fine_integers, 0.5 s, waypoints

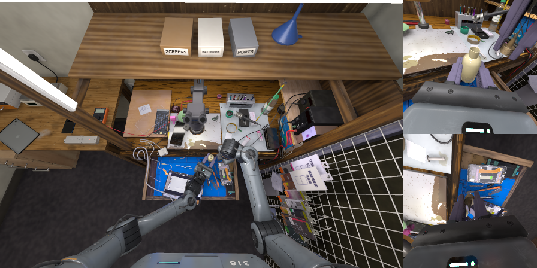R 393 -120 189, 1 0 -100, -93 -37 -1, 22. L 408 -57 138, 84 -48 -26, -50 -87 0, 34. Base. Camera 216 0 1017, 36 0 -93, 1 -100 0
39286,-12012,18893,-25926,17630,-115,2181,40848,-5709,13753,21962,-5804,16807,3405,0,0,0

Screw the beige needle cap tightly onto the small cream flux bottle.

35891,-11504,19531,-31159,4049,61,0,36428,-10423,12450,21956,-5793,16810,26,-6,8,-1
